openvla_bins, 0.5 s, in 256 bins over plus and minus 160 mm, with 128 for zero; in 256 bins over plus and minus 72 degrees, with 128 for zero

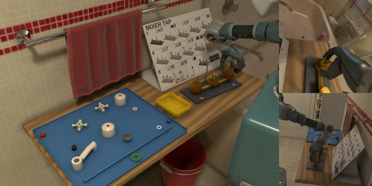R 413 -104 1254, -1 82 57, 100 -1 2, 43, tips 15 18 124, 24 76 126, 7 76 125, -10 40 66, -22 39 59. Base. Camera 698, 1 -82 -57

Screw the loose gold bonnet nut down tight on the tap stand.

128 128 128 129 74 90 115 128 128 128 128 128 128 128 128 128 128 128 128 128 128 128 128 128 128
